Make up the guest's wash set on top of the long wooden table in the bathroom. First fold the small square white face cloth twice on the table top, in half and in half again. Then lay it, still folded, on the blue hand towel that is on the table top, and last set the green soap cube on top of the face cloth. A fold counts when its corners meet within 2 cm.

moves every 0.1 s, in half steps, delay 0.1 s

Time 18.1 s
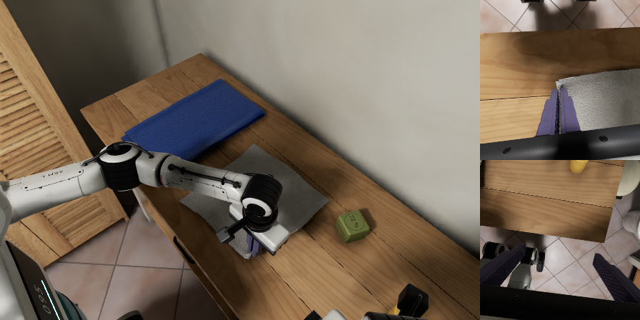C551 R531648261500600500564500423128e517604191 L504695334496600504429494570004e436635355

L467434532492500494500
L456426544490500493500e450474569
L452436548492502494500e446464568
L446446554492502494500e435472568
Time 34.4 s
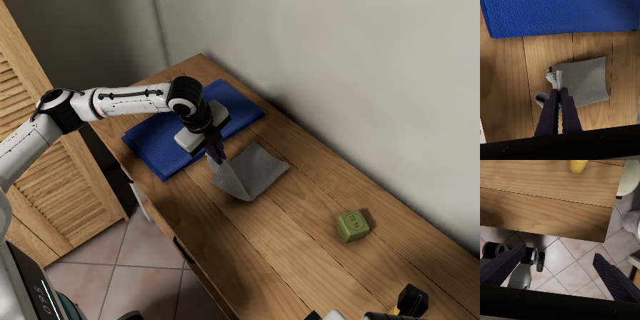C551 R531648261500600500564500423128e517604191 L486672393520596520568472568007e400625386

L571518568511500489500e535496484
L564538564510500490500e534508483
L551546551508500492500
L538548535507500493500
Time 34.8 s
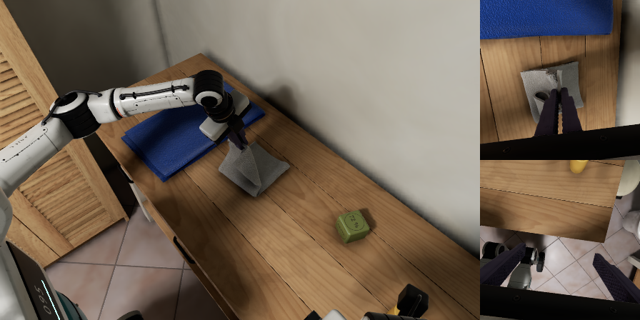C551 R531648261500600500564500423128e517605191 L499679406525593525566464566007e408627382

L527550527507500493500
L523554523
L518560518504500496500
L516556516
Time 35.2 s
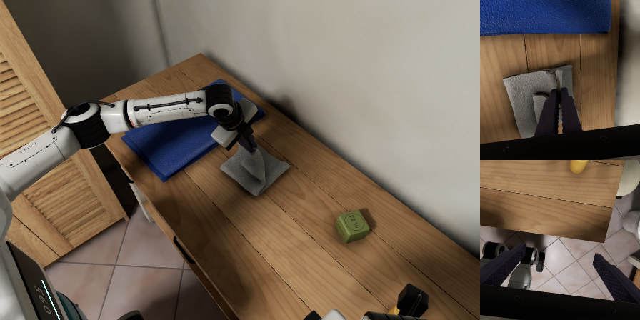C551 R531648261500600500564500423128e517605191 L505690412528592528565460565007e412632380

L508538508
L504518501
hold
hold
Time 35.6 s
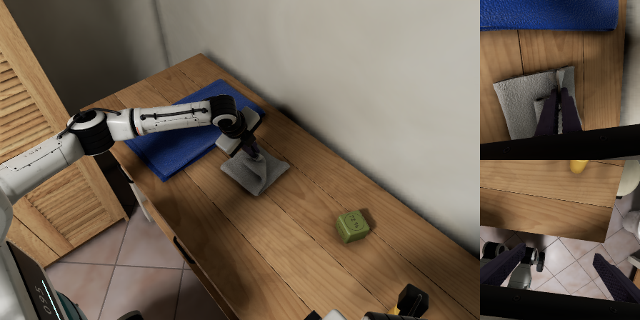C551 R531648261500600500564500423128e517605191 L506696413529591529565459565007e413635379

hold
hold
L500500500500500500517
hold
L500500500
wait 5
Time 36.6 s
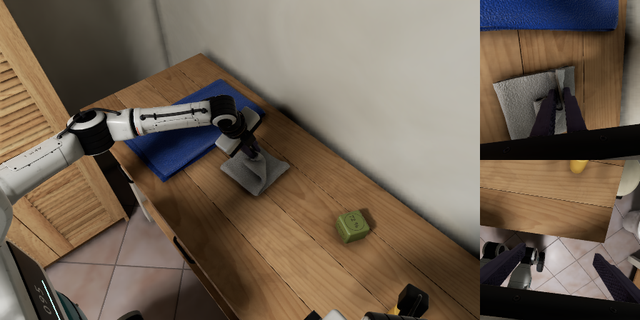C551 R531648261500600500564500423128e517605191 L506695413529591529565459565024e413635379

hold
hold
L508500508
L523496523
L530484527
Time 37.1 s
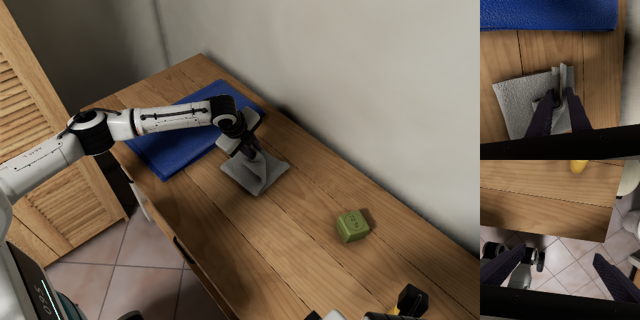C551 R531648261500600500564500423128e517605191 L507696414529591529565459565024e416634376

L527468524
L513456513501506501516
L497452497500514503500
L487462487499524507500
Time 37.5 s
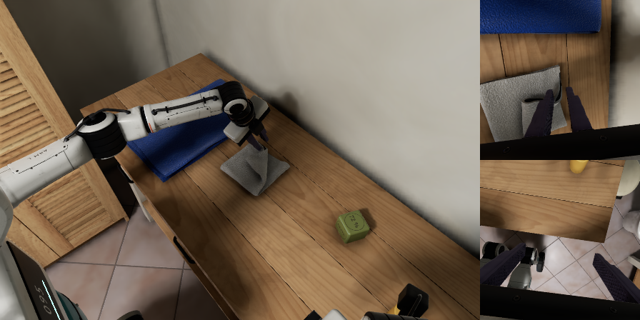C551 R531648261500600500564500423128e517605191 L511688418529592528567460562024e421629373

L483476480499538513500
L482488476499548516500
L477494475499550516500
L475498475497550517500e493488504
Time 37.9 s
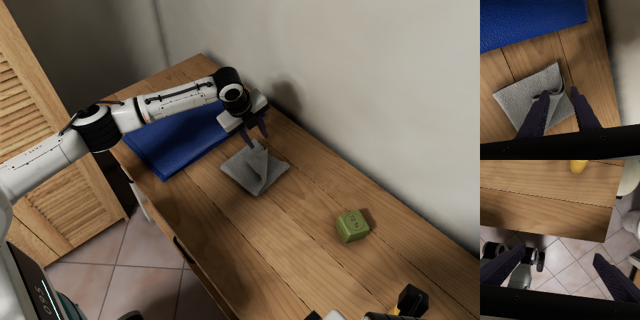C551 R531648261500600500564500423128e517605191 L508683413527595518586468539040e419627375

Re500498500 L473500473496552516500e496488504
L470504473496552516500
L466512469497550517500
L473514473499538513500
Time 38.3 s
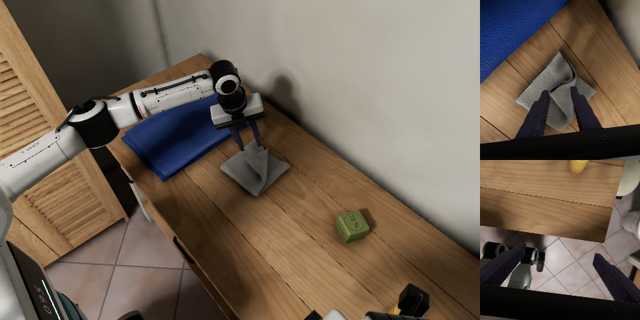C551 R531648261500600500564500423128e517604191 L501684407520598507598480503040e418626376

L489506489499518507500
hold
hold
hold
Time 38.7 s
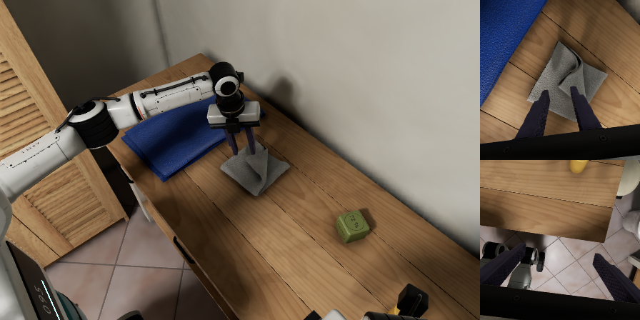C551 R531648261500600500564500423128e517604191 L499685405516599504598484490040e418626376

L507520501504500499500
L514540503507502499500
L513546504507502499500
L510540504507500499500
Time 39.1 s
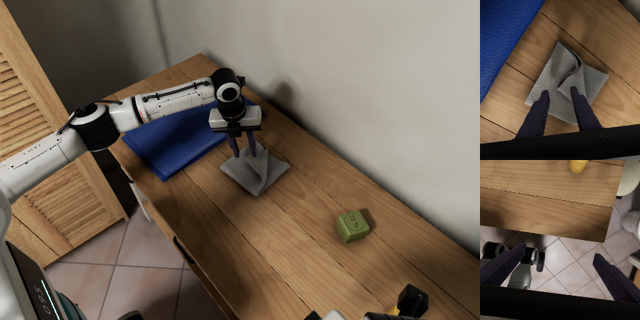C551 R531648261500600500564500423128e517604191 L501691405517598507598484489040e419629375

L506534503
L503526500
L503514500
L506504500500500500490
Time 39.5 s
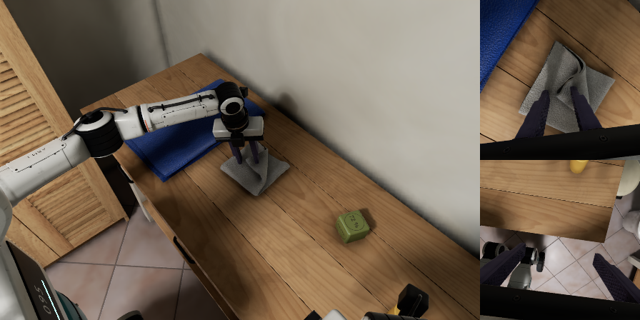C551 R531648261500600500564500423128e517604191 L502697406517598509598484489040e419632374

L507500499
L510500499500502500490
L510500499
L510500499500500500490
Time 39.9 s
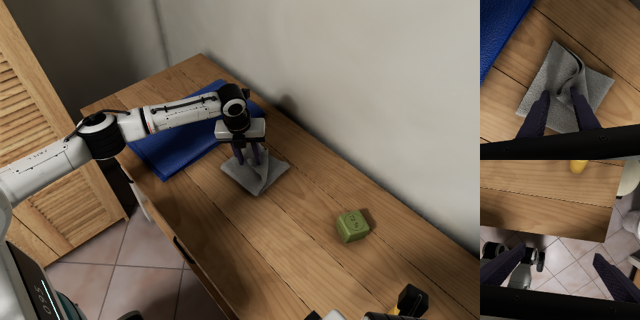C551 R531648261500600500564500423128e517604191 L503697406517598509598484488030e422632372

L508500500500500500490
L508500500500500500490
L507500499500500500490
L503502500500500500495
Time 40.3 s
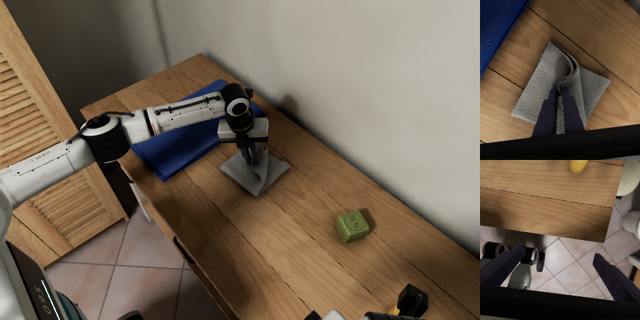C551 R531648261500600500564500423128e517604191 L505697405517598508598484488010e425631369

L501502501500500500495
L503498500
L507480499
L513466499
